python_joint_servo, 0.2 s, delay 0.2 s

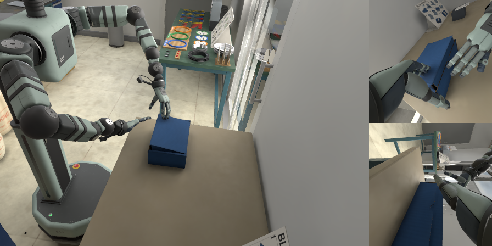R joints 77 54 50 116 -22 19 -156, 462 -120 888, 65 5 -76, 16 97 20, 26, tips 47 87 63, 22 121 81, 3 130 84, -15 121 82. L joints 98 25 54 93 15 -2 -54, 510 -1 936, -22 -27 -94, -76 65 -1, 81, tips 12 10 103, 18 -88 104, 4 -89 105, -10 -90 102. Torso joints 819. Base. Camera 633 -925 1628, 1 78 -62, 99 6 9
right.servo_j([1.350, 0.941, 0.868, 2.024, -0.380, 0.339, -2.716])
right.gripper.move(0.026)
right.move_thumb(0.047, 0.087, 0.063)
right.move_index(0.022, 0.121, 0.081)
right.move_middle(0.003, 0.130, 0.084)
right.move_ring(-0.015, 0.121, 0.082)
left.servo_j([1.704, 0.435, 0.937, 1.622, 0.259, -0.038, -0.934])
left.gripper.move(0.081)
left.move_thumb(0.012, 0.010, 0.103)
left.move_index(0.018, -0.088, 0.104)
left.move_middle(0.004, -0.089, 0.105)
left.move_ring(-0.010, -0.090, 0.102)
torso.move(0.819)
base.move(0.000, 0.000, 0.000)

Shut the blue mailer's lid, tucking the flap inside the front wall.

right.servo_j([1.473, 1.138, 0.850, 2.231, -0.190, 0.436, -2.408])
right.gripper.move(0.025)
right.move_index(0.023, 0.121, 0.081)
right.move_middle(0.003, 0.130, 0.085)
right.move_ring(-0.015, 0.120, 0.083)
left.servo_j([1.692, 0.431, 0.932, 1.612, 0.252, -0.037, -0.940])
left.gripper.move(0.080)
left.move_thumb(0.013, 0.010, 0.104)
left.move_index(0.018, -0.089, 0.104)
left.move_middle(0.004, -0.086, 0.106)
left.move_ring(-0.010, -0.089, 0.102)
